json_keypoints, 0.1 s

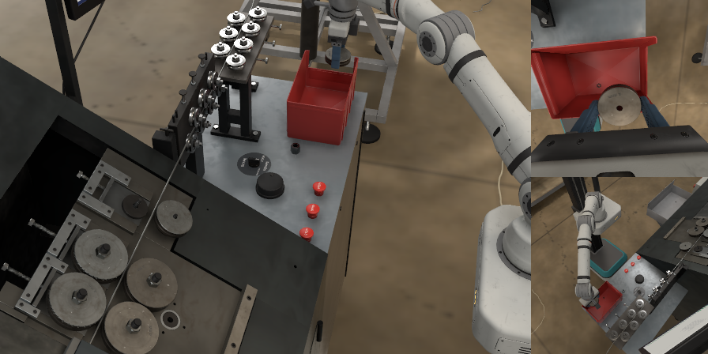R 577 -533 174, 1 0 -100, 0 -100 0, 68. Camera 353 1171 1389, 17 -70 -70, -97 -24 0
{"arm": {"points": [576.4, -533.7, 294.3, 577.5, -489.7, 174.4, 577.1, -577.2, 174.3]}}

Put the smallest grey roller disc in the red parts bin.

{"arm": {"points": [576.3, -533.8, 244.0, 577.7, -494.4, 124.1, 577.3, -572.6, 123.9]}}
